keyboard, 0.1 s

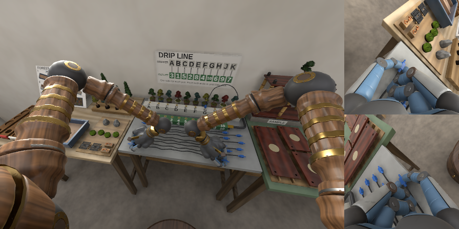R 291 684 361, 68 71 -20, -68 71 19, 0, tips 0 33 125, 16 0 176, 0 -29 67, -13 1 176. L -244 684 467, -71 70 10, -69 -71 11, 0, tips 0 -32 123, 11 0 174, 0 28 67, -17 0 178. Base. Camera 700, 0 68 73, 100 0 0

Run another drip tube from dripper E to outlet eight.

-
